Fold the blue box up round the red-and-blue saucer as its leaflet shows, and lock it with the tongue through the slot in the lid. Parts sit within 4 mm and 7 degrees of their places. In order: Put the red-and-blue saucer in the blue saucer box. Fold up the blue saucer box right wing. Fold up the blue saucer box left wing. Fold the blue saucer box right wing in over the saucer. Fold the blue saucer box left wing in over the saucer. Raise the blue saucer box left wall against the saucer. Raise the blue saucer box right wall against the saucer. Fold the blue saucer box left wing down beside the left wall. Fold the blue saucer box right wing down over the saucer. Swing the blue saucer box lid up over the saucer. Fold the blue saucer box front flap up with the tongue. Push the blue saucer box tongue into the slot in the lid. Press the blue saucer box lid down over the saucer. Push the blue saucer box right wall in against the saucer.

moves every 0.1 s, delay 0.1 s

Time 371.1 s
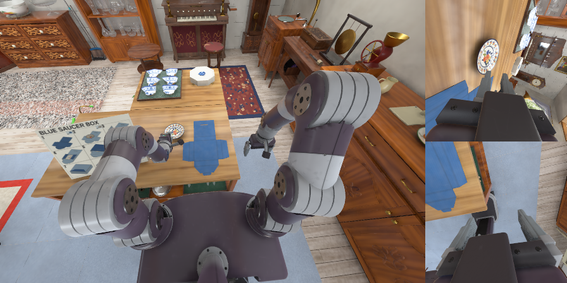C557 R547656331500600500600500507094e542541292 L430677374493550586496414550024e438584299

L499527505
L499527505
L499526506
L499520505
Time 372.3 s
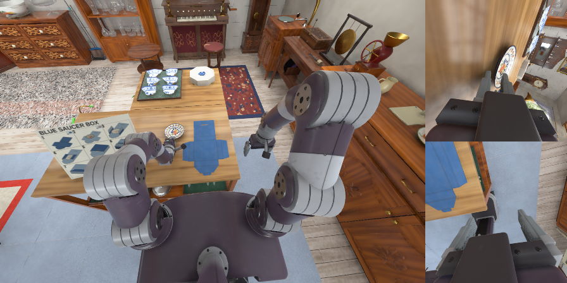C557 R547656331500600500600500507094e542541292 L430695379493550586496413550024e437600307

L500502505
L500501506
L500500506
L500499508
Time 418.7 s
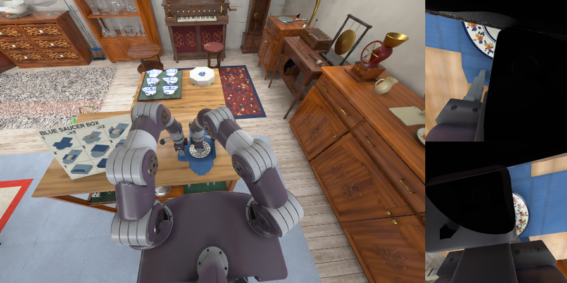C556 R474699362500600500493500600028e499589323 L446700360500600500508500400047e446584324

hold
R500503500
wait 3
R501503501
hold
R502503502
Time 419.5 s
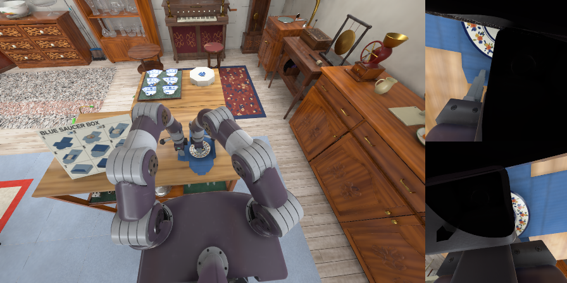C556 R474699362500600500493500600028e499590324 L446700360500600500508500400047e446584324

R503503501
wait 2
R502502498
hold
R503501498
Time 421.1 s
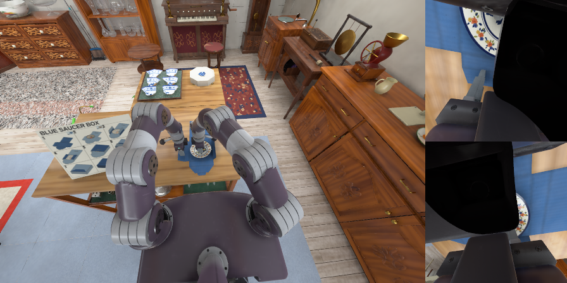C556 R475699361500600500493500600028e500589323 L446700360500600500508500400047e446584324

R502500499
hold
R502499499
R502497499
R502489500
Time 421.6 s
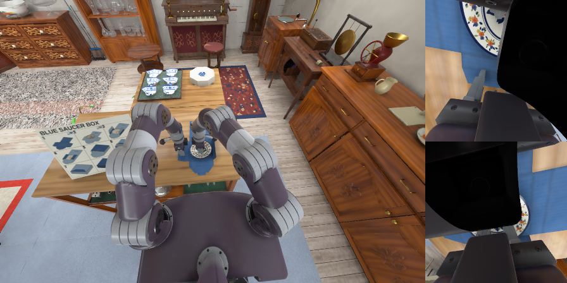C556 R476698361500600500493500600028e500588323 L446700360500600500508500400047e446584324

R502481500
R504473502
R506470504
R505478503
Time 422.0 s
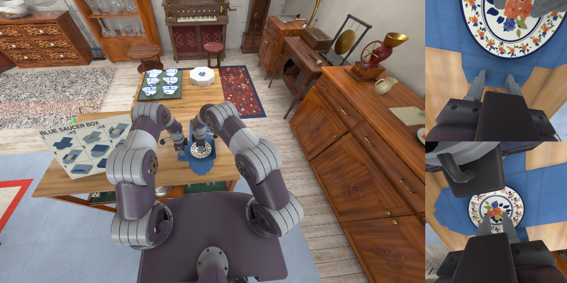C556 R478689362500600500493500600028e503581321 L446700360500600500508500400047e446584324

R502491501
hold
hold
R506501491500500500491
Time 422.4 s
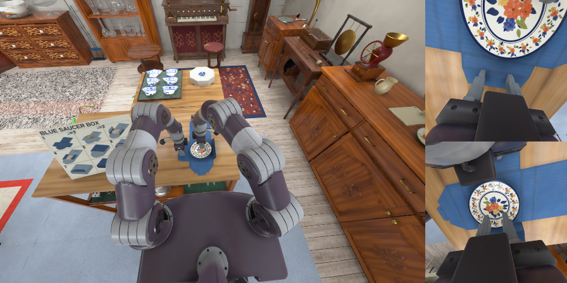C556 R478686363500600500493500600028e503579321 L446700360500600500508500400047e446584324

R512503482500500500482
R516504478
R516505478500500500497
R517508478
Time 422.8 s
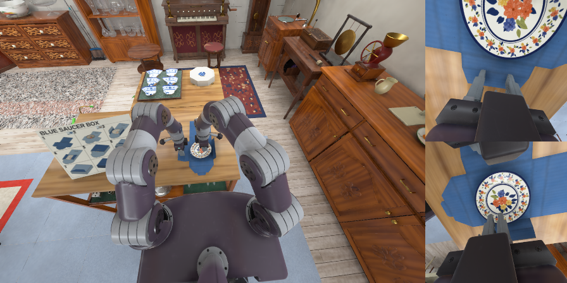C556 R484688355500600500493500600004e505575318 L446700360500600500508500400047e446584324

R518510479500500500495
R518510479
R515510481
R509513488
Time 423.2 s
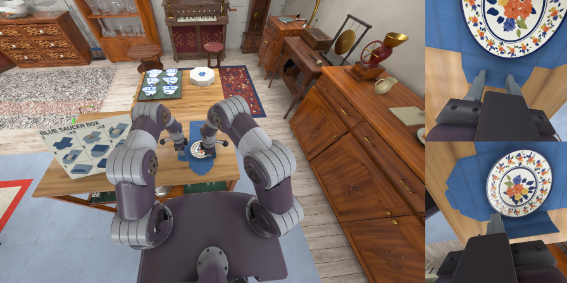C556 R490693346499600501493499600000e507574317 L446700360500600500508500400047e446584324

R503516496
R500514500
R499509501
R498504501
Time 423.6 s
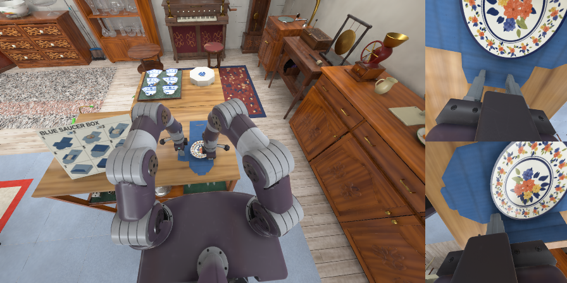C556 R491698346500600500493500600000e506578318 L446700360500600500508500400047e446584324

R497502501
R498500502
R498500502
hold
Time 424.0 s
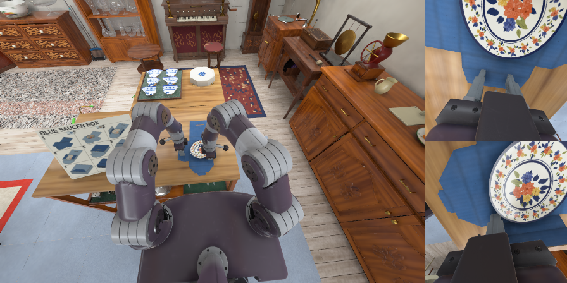C556 R490699346500600500493500600000e506579319 L446700360500600500508500400047e446584324

R499500500
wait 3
R500500500
R499500501
hold
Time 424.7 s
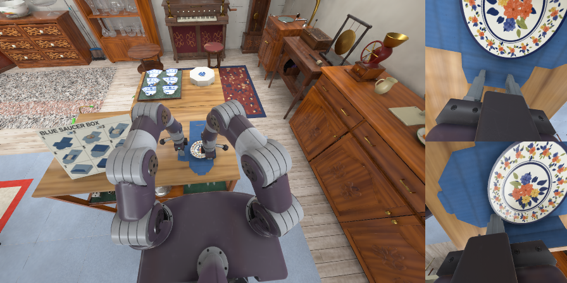C556 R490699347500600500493500600000e506580319 L446700360500600500508500400047e446584324

hold
hold
R501499498 L501492500
R502497495 L502483501500500500503
R503489494 L505476500
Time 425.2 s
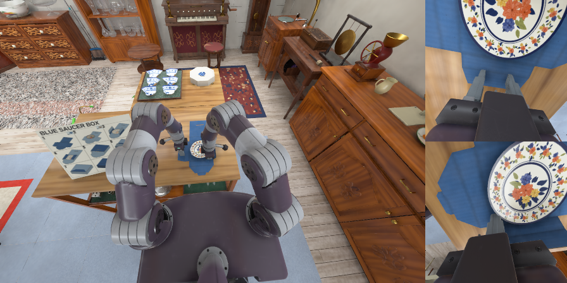C557 R490699346500600500493500600000e506579318 L446698360500600500508500400047e446581322

R503480495 L507475498
R501477499 L506475497
R499479503 L504478497500499500505
R498482506 L503486497501494499500
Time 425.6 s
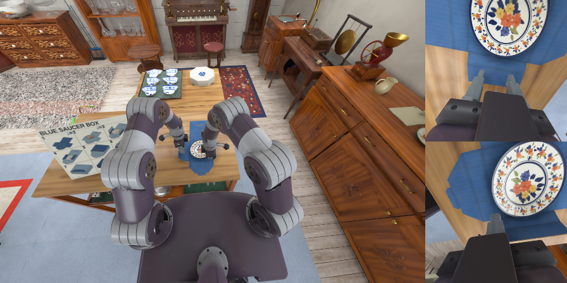C557 R490692346499600501493499600000e507573316 L448688360500600500508500400055e447574319

R499484507 L503495496503488497500
R501485510 L503499495503486497500
R503486513 L503499496504485497505
R505487514 L503498496504485497500
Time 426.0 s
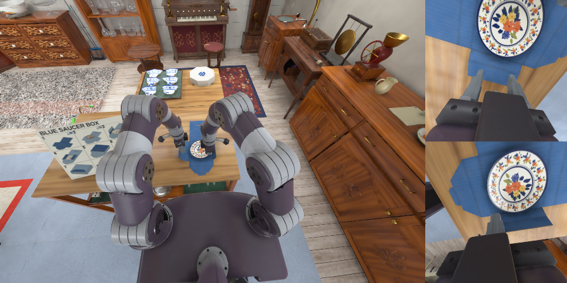C557 R490685349500600500493500600000e509569315 L450686358503600504524503403060e447571316

R506487515 L503498496504485496503
R508491516 L502498495503485496500
R509496517 L501498496504485497500
R510498517 L501498496504485497500
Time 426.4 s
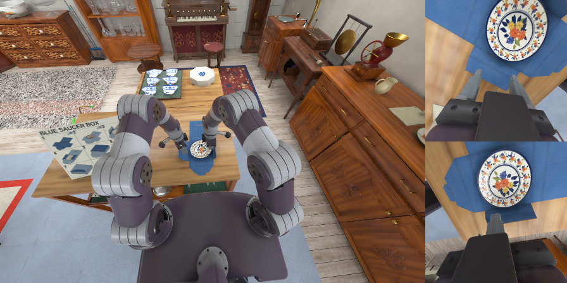C557 R493681356500600500493500600000e512569318 L451686357506599511545507411063e446569314

R510498517 L502498496504485497505
R510497518 L502499495503485497500
R510497518 L503498496503485497503
R511500518 L502498496504485497500
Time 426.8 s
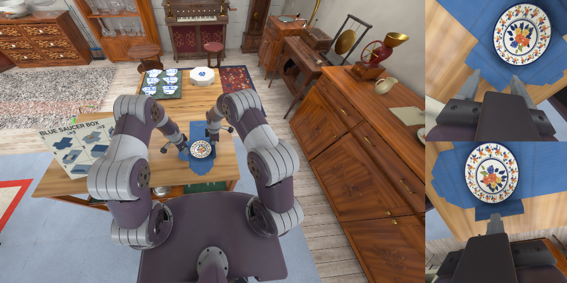C557 R497680364500600500493500600000e515571321 L451686355507598518564509423071e446568312

R511502518 L502498497504485497500
R512504518 L502499496504485496500
R511505516 L501499497504485496505
R506509513 L501498496504486497500
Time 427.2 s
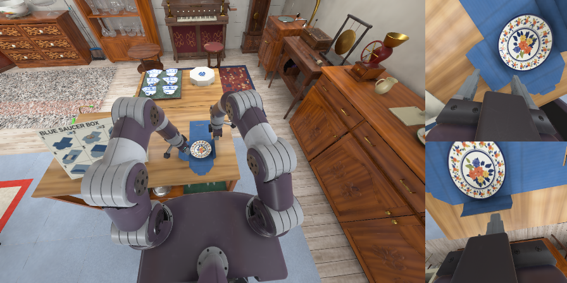C557 R501682372500600500493500600000e518576325 L452685354508597525580509440076e446568307

R501513509 L501498495504486497503
R499511504 L501498495503485497500
L501498496503485497500
L501499496504485497500
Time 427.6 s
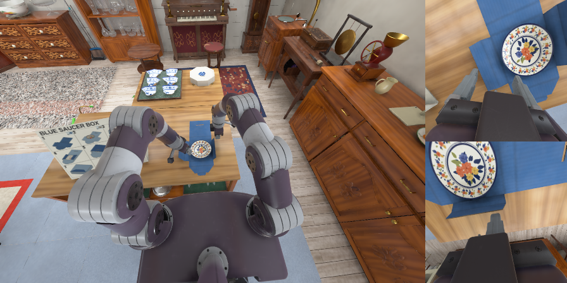C557 R502686375500600500493500600000e517580328 L452685353506595531591508459079e447569302

L501498496504485497505
L501498495504485496500
L501498495504485496503
L501499495504485497500
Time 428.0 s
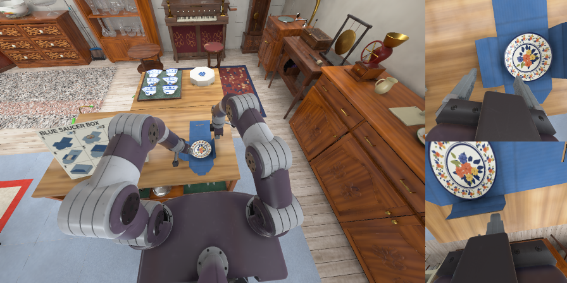C557 R502686375500600500493500600000e517580328 L452684352503593538598505481087e448571295

L501498495504485497500
L501498495503486497500
L500498496503487497500
L500499497502491498500
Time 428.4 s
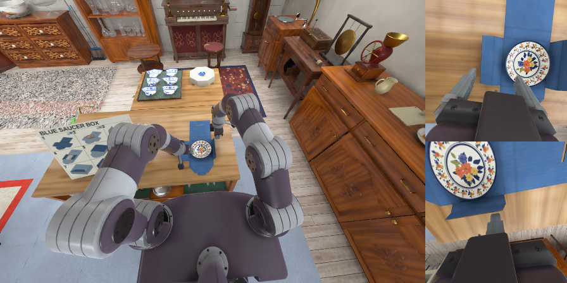C557 R502686375500600500493500600000e517580328 L453684350498591542600501502087e449572291

L500499499501496499506
hold
hold
L501499499500501500497
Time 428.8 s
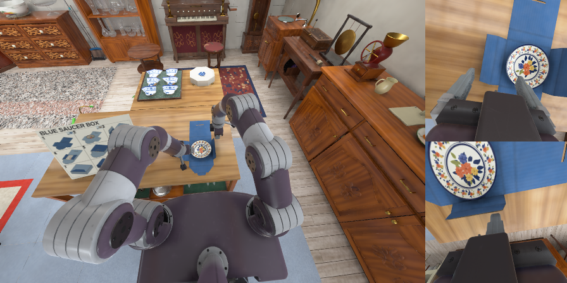C557 R502686375500600500493500600000e517580328 L453684350497590544600500508093e450572290

hold
hold
hold
R499501500 L500507499
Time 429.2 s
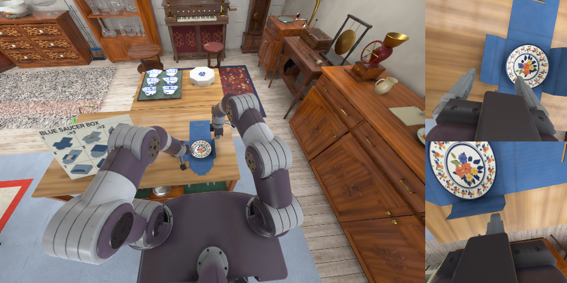C557 R502686375500600500493500600000e517580328 L453684350497590543600500507090e450572290

R498502500 L501515499
R497502500 L501518500
R496500499 L501517501
R496500499 L502511501
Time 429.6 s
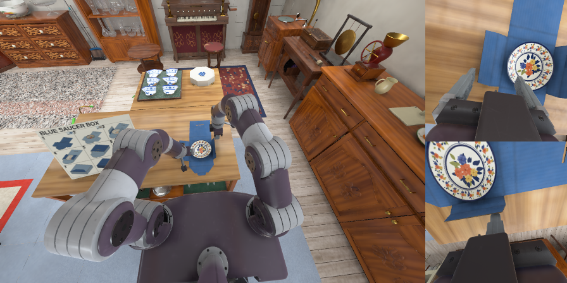C557 R501687376500600500493500600000e517581328 L453690350497590543600500507090e450578291

R496499499 L503505499
R494499498 L504500499
R491500498 L504498499
R489501498 L506494499
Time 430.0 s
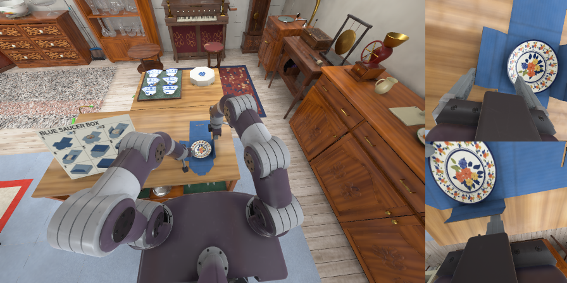C557 R498687375500600500493500600000e515582328 L454692350497590543600500507090e451580291

R487502499 L508491499
R487503499 L510490500
R488505498 L510491500
R489507498 L510492500
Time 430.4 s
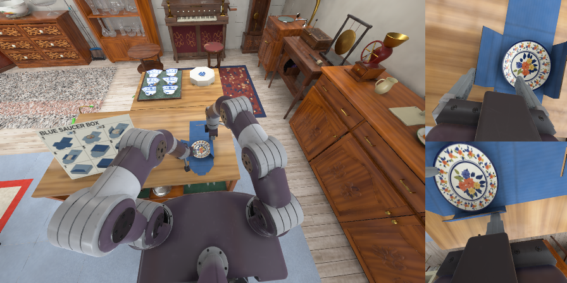C557 R493688375500600500493500600000e512584328 L457689350497590544600500507090e453576292

R490509499 L510493500
R492509499 L511495501
R494508499 L512496501
R497505499 L513496500
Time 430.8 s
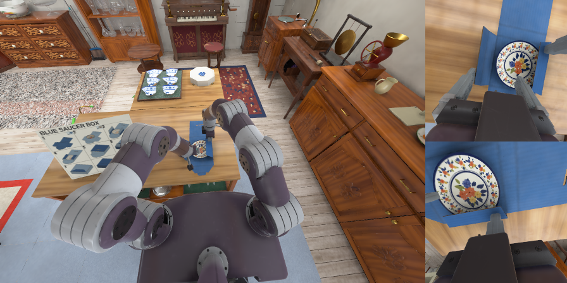C557 R489692375500600500493500600000e510587328 L462687351497590544600500507090e456573294

L514496501
L515498501
L515499501
L514501501
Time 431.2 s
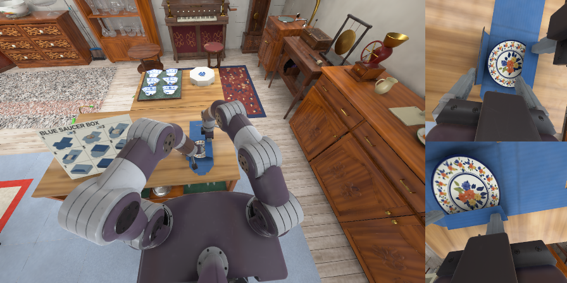C557 R489693375500600500493500600000e509588328 L468686352497590543600500507090e460572296

L513502500
L512504499
L511505499
L510507500
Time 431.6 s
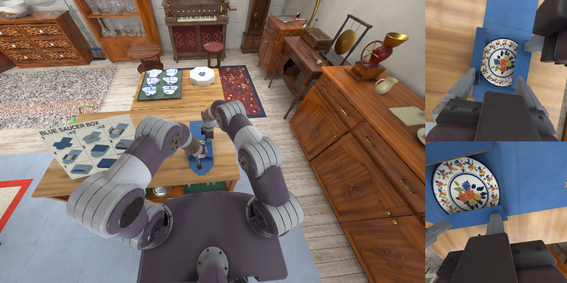C557 R489693375500600500493500600000e509588328 L473687352497590543600500507090e463574298

L510507500
L508507499
L507506499
hold
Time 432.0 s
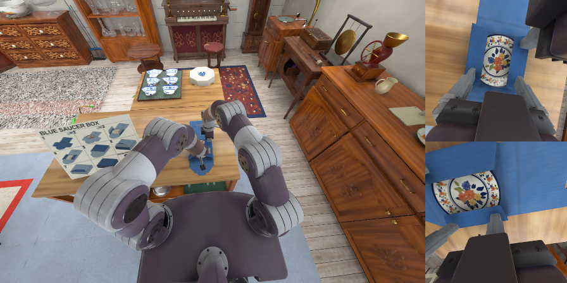C557 R489693375500600500493500600000e509588328 L476691352497590544600500507090e465577299

L501501499500500500500
hold
hold
R502500499 L500498499
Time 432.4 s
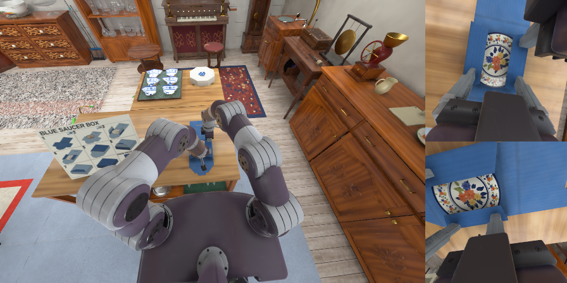C557 R489693375500600500493500600000e509588328 L477691352497590543600500507090e466577299

R503501499 L499498499500500500504
R504501499 L498499499
R505501499
L499501499
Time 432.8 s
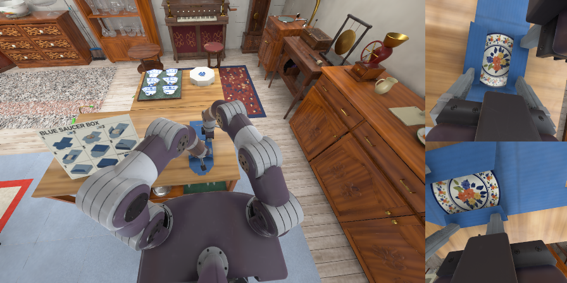C556 R490693375499600501493499600000e510588329 L476691352497590543600500507094e465577299

hold
R502501498 L500501498
R501500498 L500502499
R502495498 L500503499
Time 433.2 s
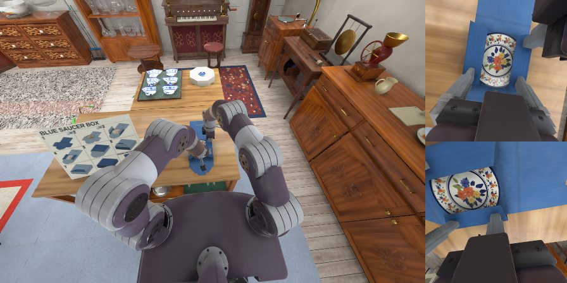C557 R490693375499600501493499600000e510587328 L476691352497590544600500507094e465577299

R502490498 L500503499
R501491500 L501503499
hold
hold
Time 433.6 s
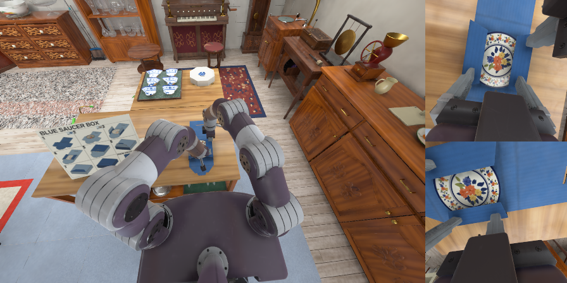C556 R491691375500600500493499600000e511585328 L476692352497590544600500507093e465578299

hold
hold
R507498507
R513498514501500500500
